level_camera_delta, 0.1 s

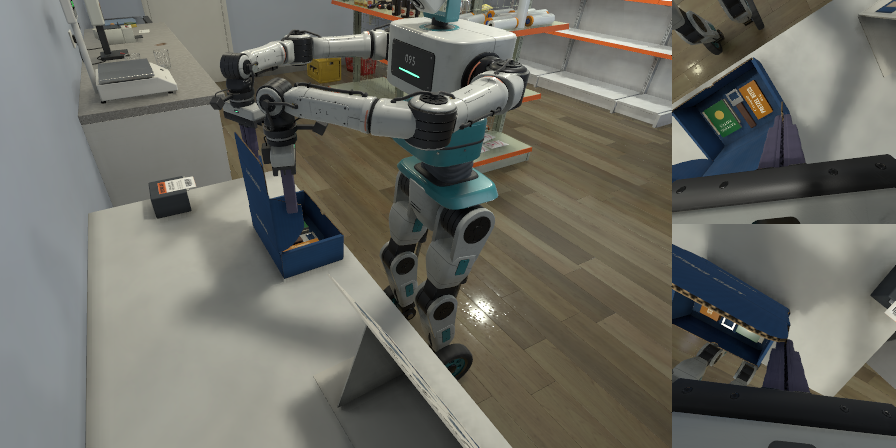R -241 523 1051, 4 100 2, -75 2 66, 2. L -110 519 804, 4 100 2, 9 1 -100, 2. Base. Camera 1522, -1 58 81, 100 1 0

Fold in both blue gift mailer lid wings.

R505500496501516500498 L499500506499484501498 B500500500
